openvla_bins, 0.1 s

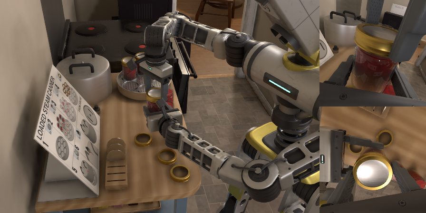R -13 -44 1170, 0 81 59, -67 -43 60, 69. L -14 5 1210, -30 -41 86, 95 -17 25, 65. Base. Camera 891, 1 -81 -59

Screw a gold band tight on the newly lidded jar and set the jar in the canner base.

128 128 128 127 145 140 135 128 128 128 128 128 128 142 128 128 128
